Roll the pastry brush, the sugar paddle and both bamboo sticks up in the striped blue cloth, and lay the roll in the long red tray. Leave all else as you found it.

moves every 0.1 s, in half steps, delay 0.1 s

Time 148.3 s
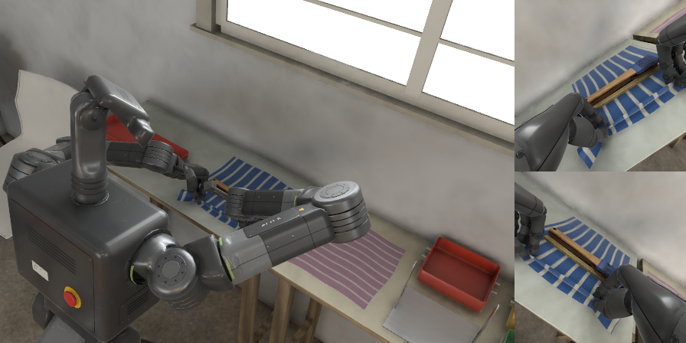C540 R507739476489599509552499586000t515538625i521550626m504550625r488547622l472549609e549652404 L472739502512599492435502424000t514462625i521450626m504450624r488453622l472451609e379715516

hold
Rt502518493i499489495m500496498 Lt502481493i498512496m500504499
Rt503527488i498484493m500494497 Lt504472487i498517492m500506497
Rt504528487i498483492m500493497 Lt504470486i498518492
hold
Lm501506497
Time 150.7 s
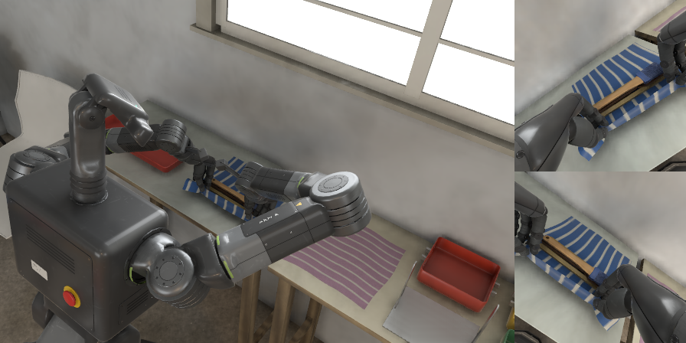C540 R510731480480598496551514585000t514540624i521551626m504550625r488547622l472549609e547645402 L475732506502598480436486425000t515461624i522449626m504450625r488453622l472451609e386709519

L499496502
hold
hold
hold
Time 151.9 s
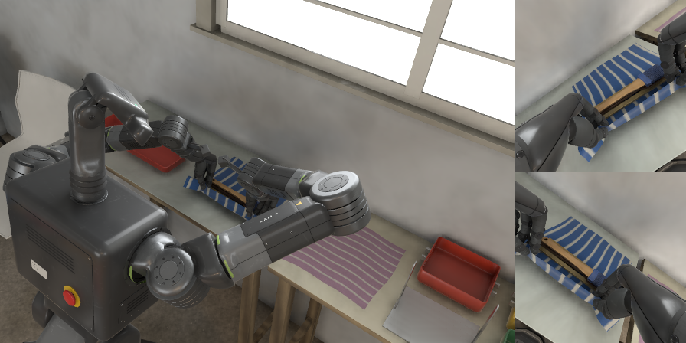C540 R510730481479598494551516584000t514540624i521551626m504550625r488547622l472549609e547645403 L476731507501598478436484425000t515461624i522449626m504450625r488453622l472451609e387707519

R509494514493500505500t502514495 L509492514493500505500
R510494515492500507500t503517494i499488495m501496498 L508490515490500506500t502483494i498511496m500504499
R510494515490500506500t503519492i499486494m501495497 L508492515490500506500t502480493i497513495
R511494513490500506500t502512496i499490497m501497499 L510494515490500506500t501486495i498510496m500503499
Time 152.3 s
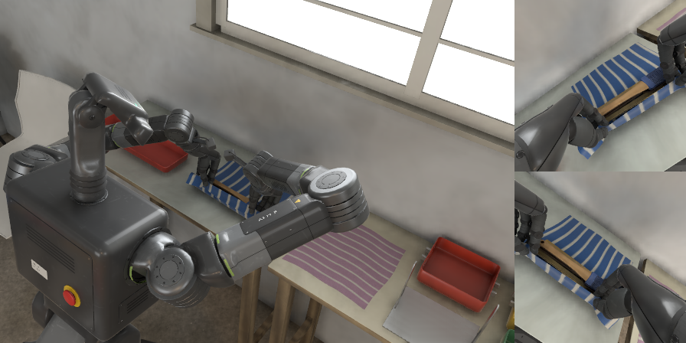C540 R512730483475596489550523583000t514540624i521551626m504550625r488547622l472549609e547645404 L477730510497596473436477426000t515461624i523449626m504450625r488453622l472451609e390706519

R511496513492500507500t502515494i499488495m500496498 L510496515492500507500t502483494i498512495m500504498
R511496513492500507500t502517493i498487495m500495498 L508496515492500507500t503481492i499514494
R510496512492500507500t503520491i498485494m500494497 L509498514492500507500t503477491i497515494m500505497
R508498511490500506500t503523490i498484493e502520513 L507500513492500507500t503474489i496516493m501506497
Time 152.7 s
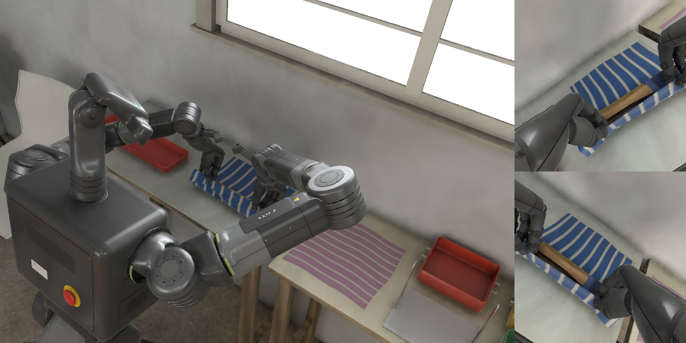C540 R514729486470594483549531582000t514541624i521551626m504550625r488547622l472549609e546646407 L479729513493594466438470428000t515461625i523450626m504451625r488453622l472451609e393704519

R508500511492500507500t505526488i500482492m501493496e507530513 L507500513492500507500t502472487i495516493e516494504
R508500511492500507500t505527487e510534512 L507500513493500505500t502471486i494517492m501505497
R506494510495500504500t502520492i497486494m501495498e505524507 L507492508495500502500t502479491i495514494m500503498
R504502502496500503500t503522491i497485494 L503500504496500503500t503477490i498517493m500504498
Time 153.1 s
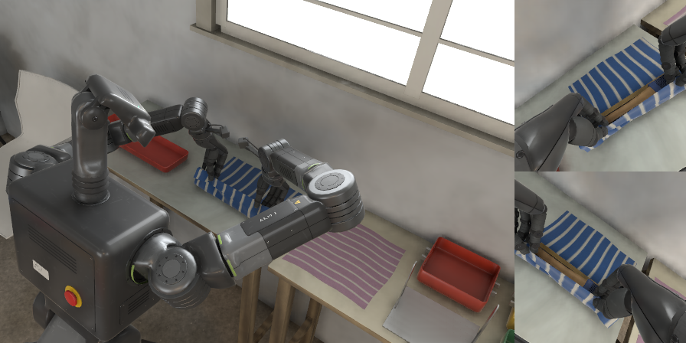C540 R516729489466591477547538580000t515541624i522551626m504550625r488547622l472549609e547650409 L481729516489591461439463430000t515459624i522448626m505452624r488453622l472451609e397703520

R502500501497500501500t502520492i496486494 Lt503475489i499519492m500505498
Rt501516494i496488495 Lt504472487i502522491m500506498
Rt503519492i499485494 L497500501
Rt504522490i501483493m501493496 L497500501500500500500
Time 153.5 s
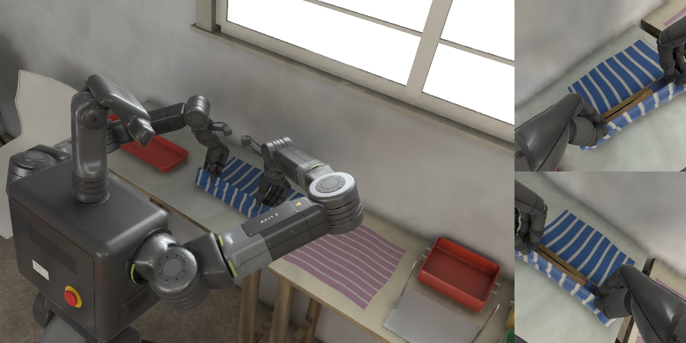C540 R516729489465590475547540579000t513541624i518552626m504550626r488547622l472549609e547652410 L482729516488591459439461431000t517459624i520447626m504453624r488453622l472451609e398703520

Rt503515494i501487495m500495497
Rt504517494i502486495m500494497
Rt503519492i500485494
Rt501513496i498489496m501496498 Lt501480492i499517494m501501499
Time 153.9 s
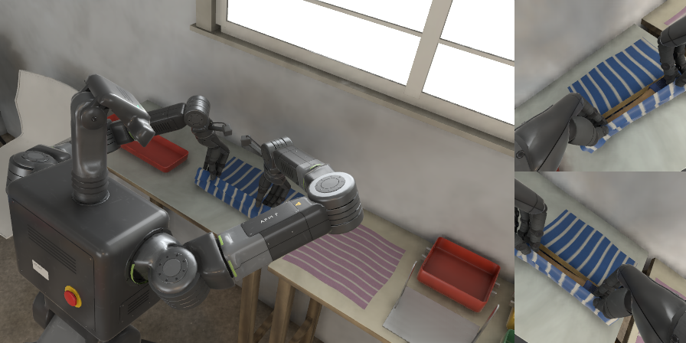C540 R516729489465590475547540579000t515541624i522551626m504550625r488547622l472549609e547652410 L482730516488590459439461431000t517459624i521447626m504454624r488453622l472451609e398703520

Lt500487495i499514495m501500500
Lt499485495
Lt499482493i495514494m500502499
Lt500486495i497513495m500501499
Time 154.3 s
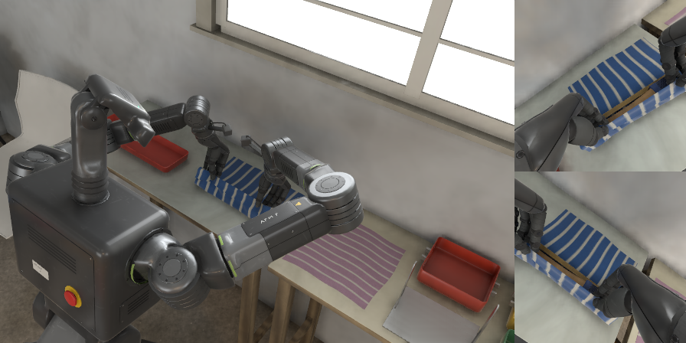C540 R516729489465590475547540579000t515541624i521552626m504550626r488547622l472549609e547652410 L482730516488590459439461431000t517459624i523447626m505453624r488453622l472451609e398703520

Lt500485494m500502499
Lt501482493i499517494
Lt500485494i499515494
Lt500486495i499514495
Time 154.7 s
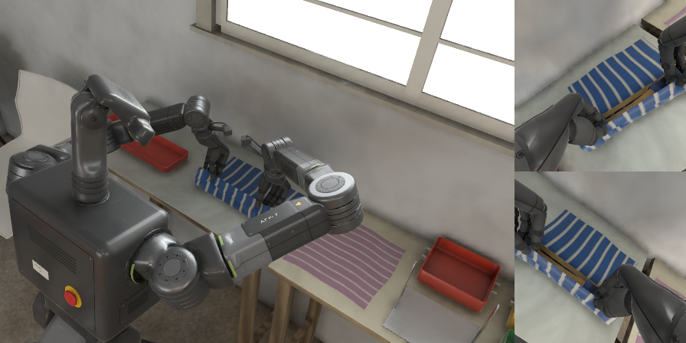C540 R516729489465590475547540579000t515541624i521552626m504550626r488547622l472549609e547652410 L482730516488590459439461431000t517459624i521446627m504453624r488453622l472451609e398703520

hold
hold
Lm500501499
hold
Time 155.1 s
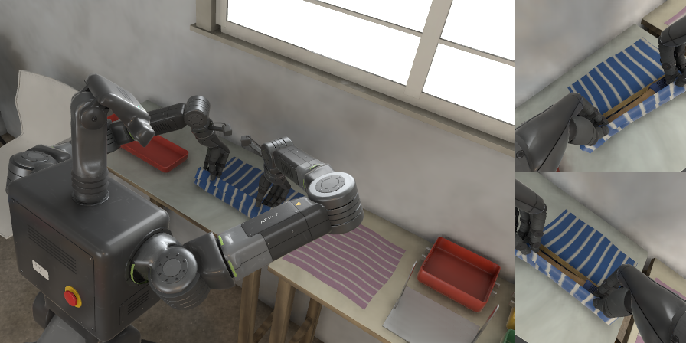C540 R516729489465590475547540579000t515541624i521552626m504550626r488547622l472549609e547652410 L482730516488590459439461431000t517459625i523447626m504453624r488453622l472451609e398703520

hold
hold
hold
hold
hold
hold
hold
Lt500485494m500502499
Lt499486495
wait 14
R503496504499500502500e503514504 L501498503499500502500
R505496507496500503500e503522506 L503498506496500503500
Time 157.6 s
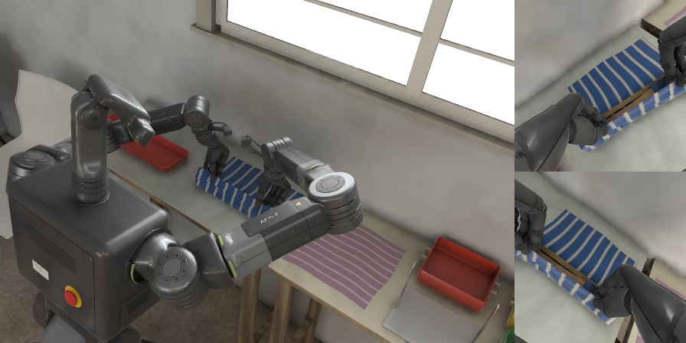C540 R516729489465590475547540579000t515541624i521552626m504550626r488547622l472549609e547652410 L482730516488590459439461431000t517459625i523447626m504453624r488453622l472451609e398703520

R508498511495500504500e504530509 L507498508494500503500
R506498510495500504500e505536512 L507498508493500505500
R505500507495500504500e504534509 L508500511493500505500
R504496505496500503500e503522506 L509498514493500505500
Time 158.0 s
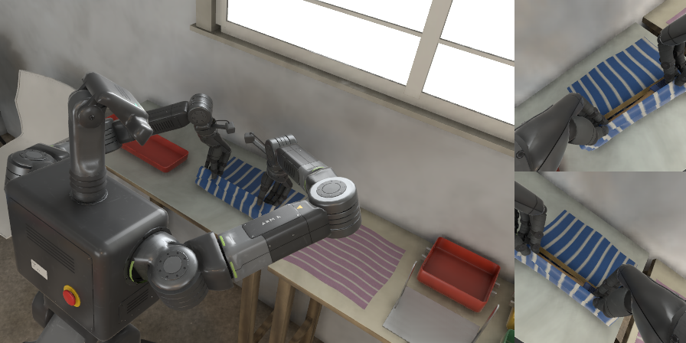C540 R518729491463589472546544578000t515541624i521552626m504550626r488547622l472549609e548657411 L483730518485589456441456432000t517459625i523447626m504453624r488453622l472451609e400702519

R504494502
hold
hold
Lt500483493i497515494
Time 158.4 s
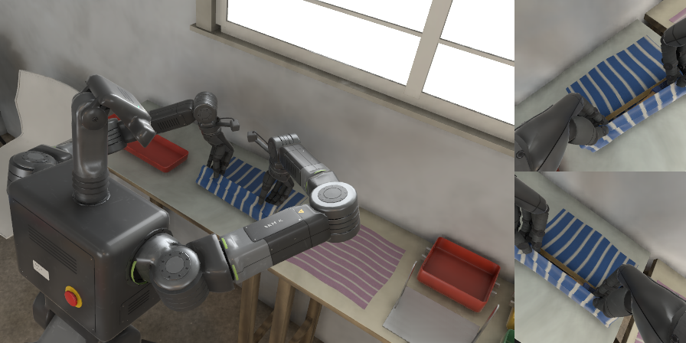C540 R519729492462588471545545577000t515541624i521552626m504550626r488547622l472549609e549660412 L484730519483587453442453434000t517459625i523447626m504453624r488453622l472451609e403701520

Lt500486495i497513495
hold
Rt502514494i499487495 Lt500484493i498515494
Rt502517493i498486494m500495497 Lt501481492i498517493m501503499
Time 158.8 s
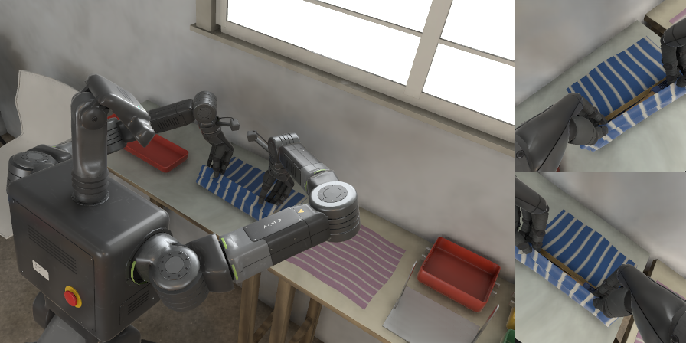C540 R519729492462588471545545577000t515541624i521552626m504550626r488547622l472549609e548660412 L484730519483587453442453434000t516458625i521446627m504453624r488453622l472451609e403701520

Rt502520492i497485494m500494497 Lt501478490i498519492m501504498
Rt501513495i498488495m500496498 Lt500487495i498514495m500502500
R499498497t503515494i501486495m501495498 Lt501484494i500516494m500502499
Rt503519492i501485494m501494497 Lt501481492i501518493m500503498
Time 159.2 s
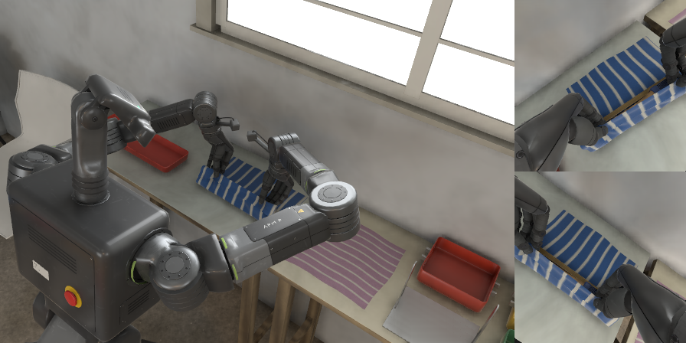C540 R518729492462588471545545577000t514541624i518552626m503550626r488547622l472549609e548660412 L484730519483587453441453434000t516459624i518446627m504453624r488453622l472451609e403701520

Rt502518493i498487495 Lt500481493i499516494m500502499
Rt501515495i498489496m500496498 Lt500484494i500515494
Rt502518493i499487495m501495498 Lt501482493i501516494
Rt502517494m501496498 Lt499482493
